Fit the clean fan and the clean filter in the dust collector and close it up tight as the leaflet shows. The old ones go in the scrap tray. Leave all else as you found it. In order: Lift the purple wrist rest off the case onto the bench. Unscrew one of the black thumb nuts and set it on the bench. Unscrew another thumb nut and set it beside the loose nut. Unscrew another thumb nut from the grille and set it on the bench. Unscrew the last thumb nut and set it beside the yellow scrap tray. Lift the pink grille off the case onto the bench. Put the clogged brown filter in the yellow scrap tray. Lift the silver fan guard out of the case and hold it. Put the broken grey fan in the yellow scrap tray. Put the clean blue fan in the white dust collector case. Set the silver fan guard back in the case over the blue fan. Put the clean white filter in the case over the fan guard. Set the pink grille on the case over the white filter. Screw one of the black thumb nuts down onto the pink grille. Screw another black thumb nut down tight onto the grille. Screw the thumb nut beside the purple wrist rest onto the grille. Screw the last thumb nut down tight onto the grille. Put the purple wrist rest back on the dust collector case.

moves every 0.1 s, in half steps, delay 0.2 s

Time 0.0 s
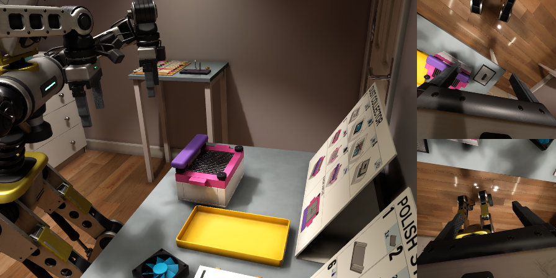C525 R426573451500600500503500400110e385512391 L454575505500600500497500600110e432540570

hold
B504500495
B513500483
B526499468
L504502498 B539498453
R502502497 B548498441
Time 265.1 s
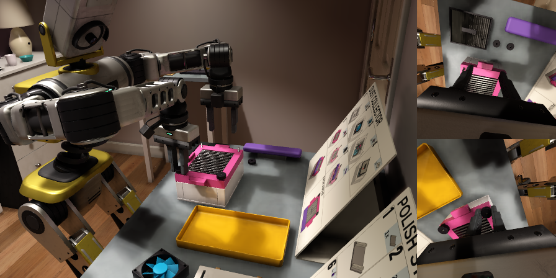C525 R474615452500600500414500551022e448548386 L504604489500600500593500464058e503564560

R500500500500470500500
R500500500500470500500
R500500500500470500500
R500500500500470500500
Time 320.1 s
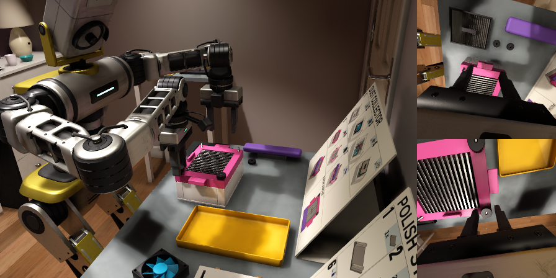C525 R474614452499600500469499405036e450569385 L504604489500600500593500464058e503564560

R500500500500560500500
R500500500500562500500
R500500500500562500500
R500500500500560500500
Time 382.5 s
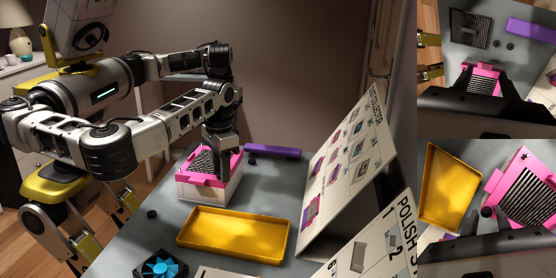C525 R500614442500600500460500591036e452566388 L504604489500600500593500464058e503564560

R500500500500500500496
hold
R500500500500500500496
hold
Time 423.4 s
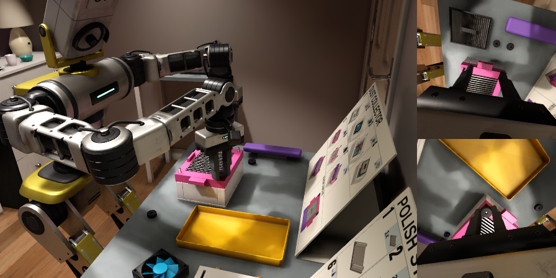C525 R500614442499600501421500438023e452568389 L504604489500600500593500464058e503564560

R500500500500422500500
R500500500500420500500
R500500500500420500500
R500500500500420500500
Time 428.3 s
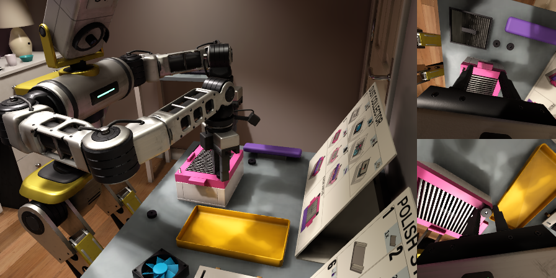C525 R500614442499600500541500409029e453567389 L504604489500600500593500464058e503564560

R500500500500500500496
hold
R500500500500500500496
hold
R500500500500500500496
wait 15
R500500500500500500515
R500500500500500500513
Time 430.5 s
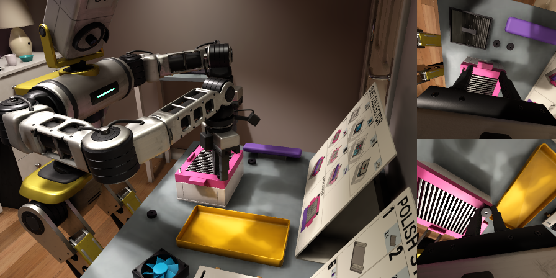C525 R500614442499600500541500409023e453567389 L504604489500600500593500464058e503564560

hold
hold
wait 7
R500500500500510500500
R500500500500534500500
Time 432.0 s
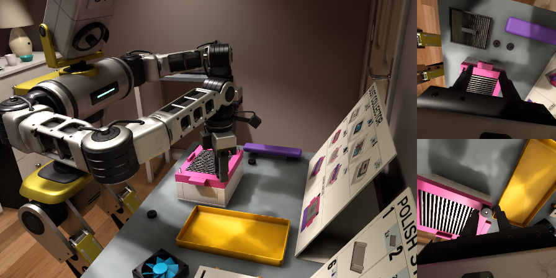C525 R500614442499600500520500402036e453568389 L504604489500600500593500464058e503564560

R500500500498562499500
R500500500500560500500
R500500500500560500500
R500500500500562500500
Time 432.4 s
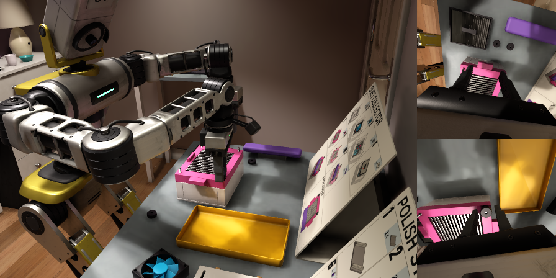C525 R500614442499600499473499404036e453568389 L504604489500600500593500464058e503564560

R500500500500562500500
R500500500500562500500
R500500500500562500500
R500500500500560500500
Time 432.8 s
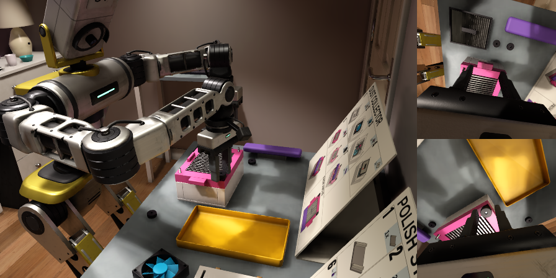C525 R500614442499600500433499426036e453568389 L504604489500600500593500464058e503564560

R500500500500560500500
R500500500498562499500
R500500500498562499500
R500500500500560500500
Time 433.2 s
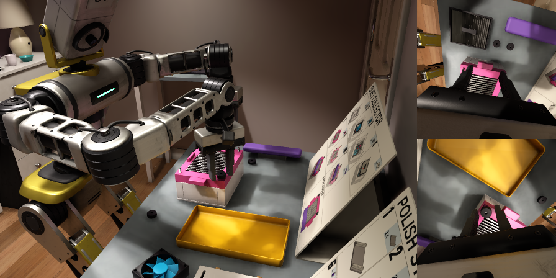C525 R500614442499600500407499464036e453568389 L504604489500600500593500464058e503564560

R500500500500560500500
R500500500500562500500
R500500500500562500500
R500500500500562500500
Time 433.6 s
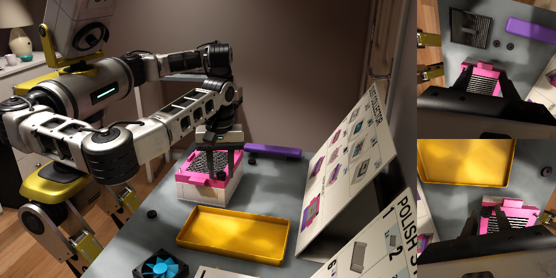C525 R500614442499600500400499509036e453568389 L504604489500600500593500464058e503564560

R500500500500562500500
R502500501500560500500
R500500500498560499500
R499500502497562501500
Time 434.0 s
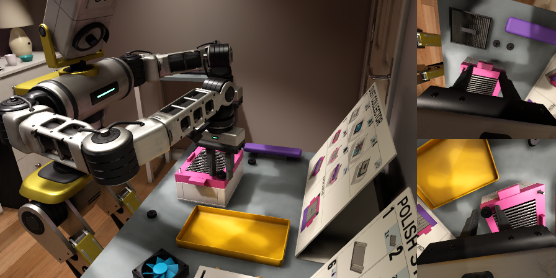C525 R500614442499600500416499554036e453568389 L504604489500600500593500464058e503564560

R499500502500562500500
R500500500500552500500
R499500497500528500500
hold
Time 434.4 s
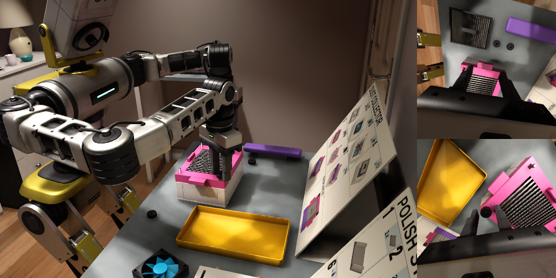C525 R500614442499600500449500586036e453568389 L504604489500600500593500464058e503564560

hold
hold
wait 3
R502500501500500500496
hold
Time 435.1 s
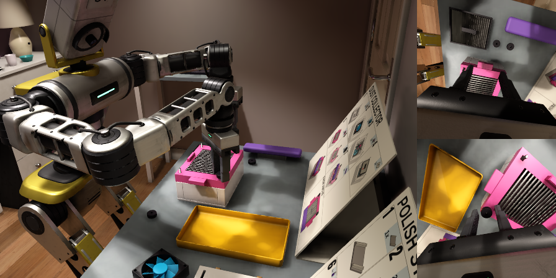C525 R500614442499600500459500591036e453568389 L504604489500600500593500464058e503564560

R500500500500500500496
hold
R500500500500500500496
R500500500
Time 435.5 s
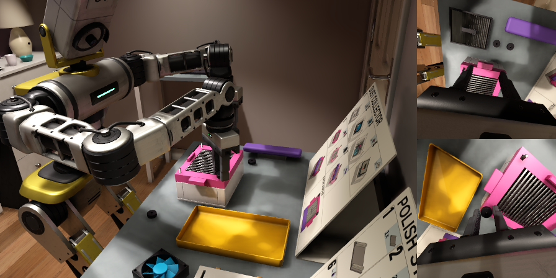C525 R500614442499600500460500591028e453568389 L504604489500600500593500464058e503564560

R500500500500500500496
hold
R500500500500500500496
hold
hold
hold
hold
R500500500500500500505
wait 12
R500500500500494500500
R500500500500482500500
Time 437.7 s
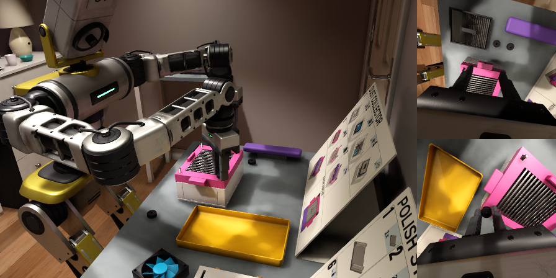C525 R500614442499600500460500591023e453568389 L504604489500600500593500464058e503564560

R500500500500474500500
R500500500500470500500
R500500500500468500500
R500500500500470500500
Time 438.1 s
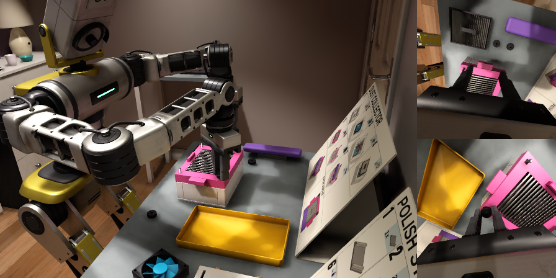C525 R500614442499600500449500586023e453568389 L504604489500600500593500464058e503564560

R500500500500470500500
R500500500500470500500
R500500500500470500500
R500500500500470500500
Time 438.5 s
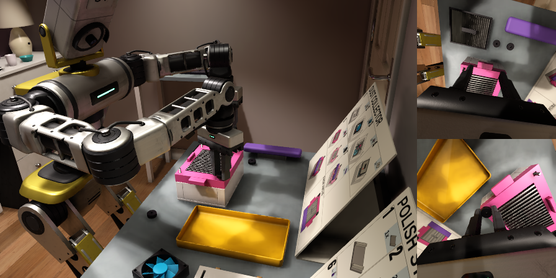C525 R500614442499600500431500572023e453568389 L504604489500600500593500464058e503564560

R500500500502470501500
R500500500502470501500
R500500500500470500500
R500500500500470500500
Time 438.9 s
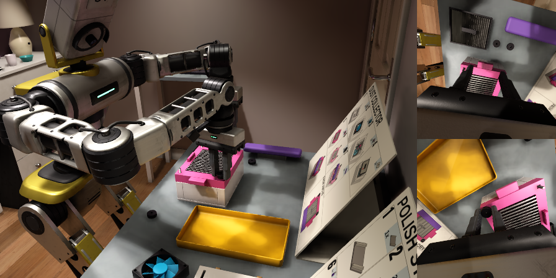C525 R500614442499600500416499554023e453568389 L504604489500600500593500464058e503564560

R500500500500470500500
R500500500500470500500
R500500500500470500500
R500500500500468500500
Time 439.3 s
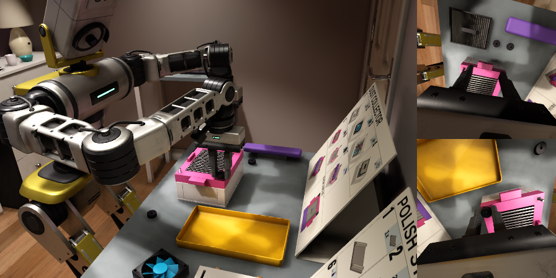C525 R500614442499600500406499534023e453568389 L504604489500600500593500464058e503564560

R500500500500474500500
R500500500500486500500
hold
hold
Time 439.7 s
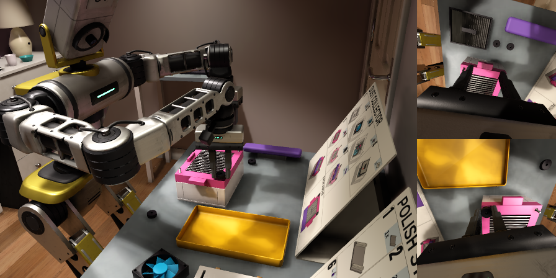C525 R500614442499600499401499512023e453568389 L504604489500600500593500464058e503564560

R500500500500490500500
R500500500502462501500
R500500500502436501500
R500500500500428500500
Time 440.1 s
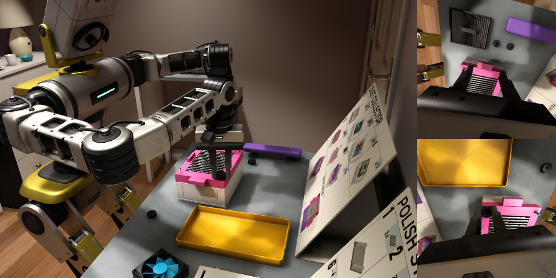C525 R500614442499600499400499507023e453568389 L504604489500600500593500464058e503564560

R500500500500426500500
R499500502500426500500
R500500500502426501500
R500500500502426501500
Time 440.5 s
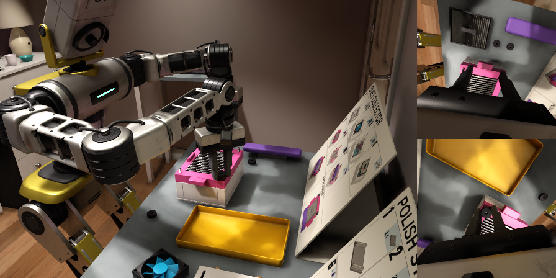C525 R500614442499600499410499457023e453568389 L504604489500600500593500464058e503564560

R500500500502426501500
R500500500500426500500
R500500500500426500500
R499500502500426500500
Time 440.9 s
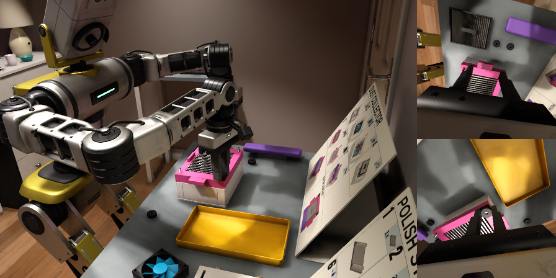C525 R500614442499600500446499416023e453568389 L504604489500600500593500464058e503564560

R499500502500428500500
R500500500502426501500
R500500500502426501500
R500500500500438500500
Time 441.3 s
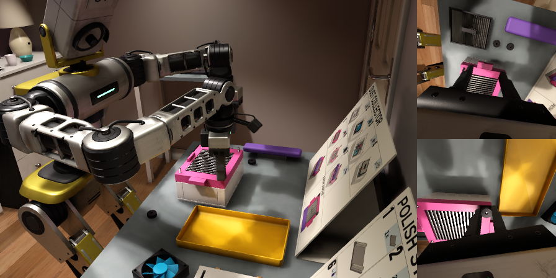C525 R500614442499600499499499400023e453568389 L504604489500600500593500464058e503564560

R500500500500466500500
hold
hold
R500500500500500500500
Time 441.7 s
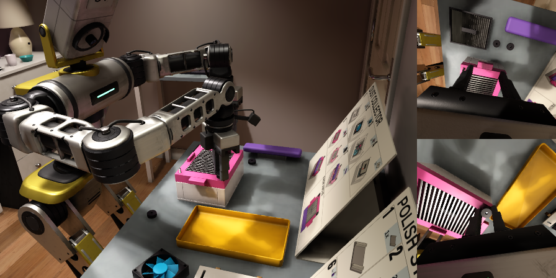C525 R500614442499600500541500409023e453568389 L504604489500600500593500464058e503564560

hold
R500498500
hold
R500496500
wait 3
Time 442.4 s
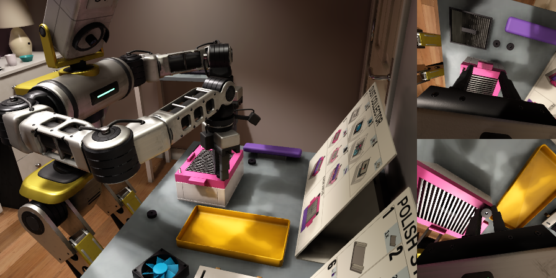C525 R500613442499600500541500409023e453567389 L504604489500600500593500464058e503564560

R500498500
hold
R500498500
hold
R498498499
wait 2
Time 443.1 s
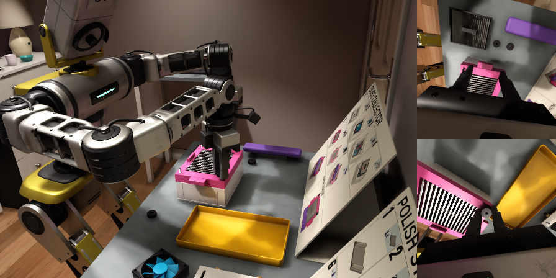C525 R500613442499600500541500409023e453567389 L504604489500600500593500464058e503564560

R500500500
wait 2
R500490500
R500478500
R497466501
R489462496
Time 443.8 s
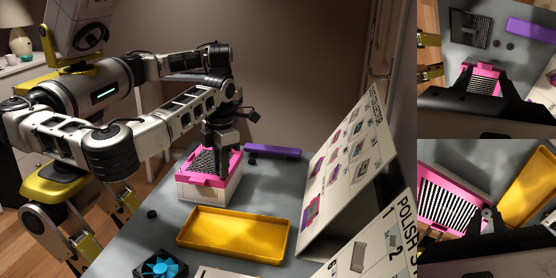C525 R500611442499600500541500409023e453567389 L504604489500600500593500464058e503564560

R467474486500508500500
R447488477500514500500
R433498471500518500500
R429502471500518500500
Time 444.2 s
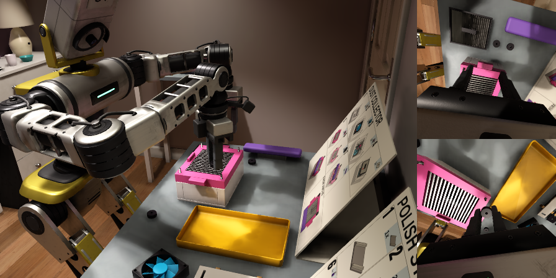C525 R495605440499600500537500407023e451563387 L504604489500600500593500464058e503564560

R427504470500518500500
R428508468500518500500
R432512470500516500500
R437520473501516503500
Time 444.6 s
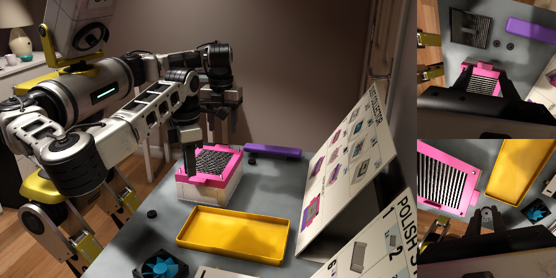C525 R480605434501600500525500403023e441564376 L504604489500600500593500464058e503564560

R458542481501510503500
R482562492
R496574500
R499576502
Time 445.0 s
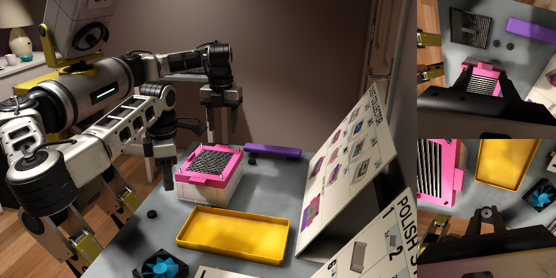C525 R469612429500600500516500401023e431568369 L504604489500600500593500464058e503564560

R499568502
R500556500
R500542500
R500530500
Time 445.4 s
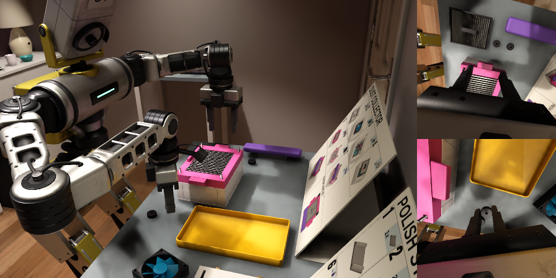C525 R468628429500600500516500401023e430576368 L504604489500600500593500464058e503564560

R500514500
R500504500
hold
hold
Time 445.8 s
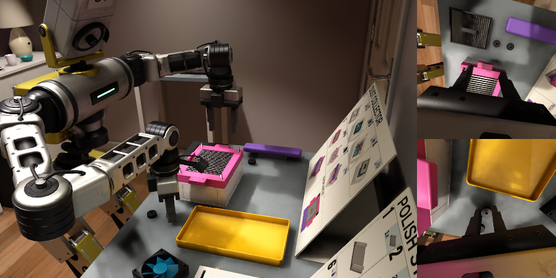C525 R468633429500600500516500401023e429579369 L504604489500600500593500464058e503564560

hold
R499500502
R499502502
R498504499
R498506499
R498506499
R500506500
R501506498
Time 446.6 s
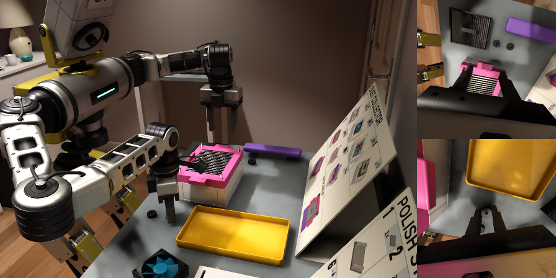C525 R468634429500600500516500401023e429580369 L504604489500600500593500464058e503564560

R503506499
R503504499
R500500500
R500500500
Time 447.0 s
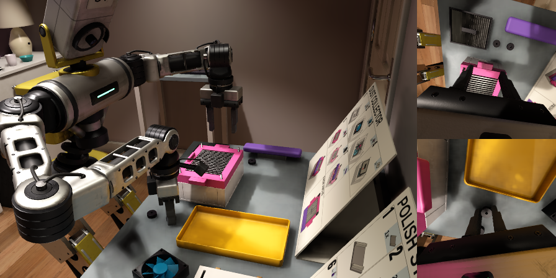C525 R468635429500600500516500401023e428580369 L504604489500600500593500464058e503564560

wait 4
R500500500500500500515
R502500501500500500513
hold
hold
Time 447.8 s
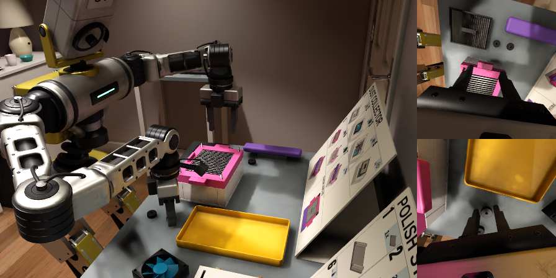C525 R468635429500600500516500401038e428580369 L504604489500600500593500464058e503564560

hold
hold
R500488500
R500476500 Le499490502
R500462500 L498502499
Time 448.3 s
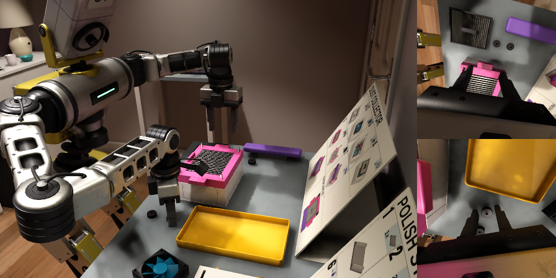C525 R468635429500600500516500401036e429580369 L504604489500600500593500464058e503564560

R500454500498502499500 L498504499e498486503
R501446503500506500500 L500506500
R504442505500512500500 L500504500
R506448506500524500500
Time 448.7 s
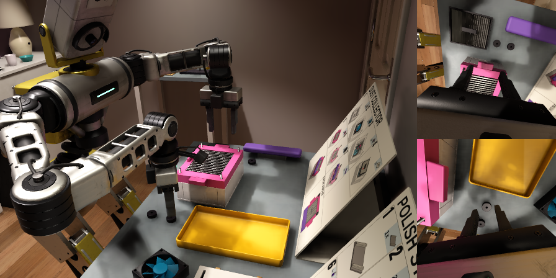C525 R469626429500600500515500401036e429576368 L504605489500600500593500464058e503562560

R508458507500532500500 L500504500
R508462507500536500500 L500504500
R509462508500538500500 L500506500
R509462508500538500500 L500506500
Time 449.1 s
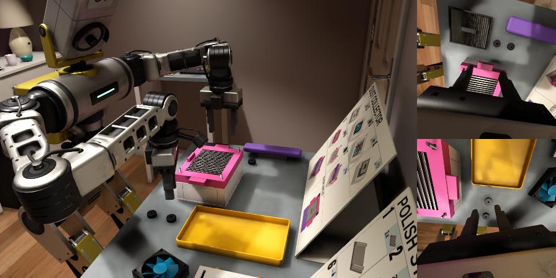C525 R470615430501600500496500400036e432572369 L504605489500600500593500464058e503562560

R509464508500538500505 L500504500
R509474508500538500500 L500504500
R511484509500538500500 L500504500
R511494509500536500500 L500504500
